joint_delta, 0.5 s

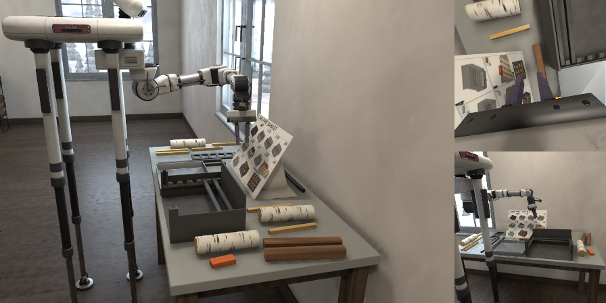R joints -11 98 88 106 83 76 -5, 601 -379 997, 0 -24 -97, -100 0 0, 28. Torso joints 676. Base. Camera 182 -1728 1424, 24 92 -32, 97 -25 2

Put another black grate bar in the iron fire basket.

R348467432461456510684500
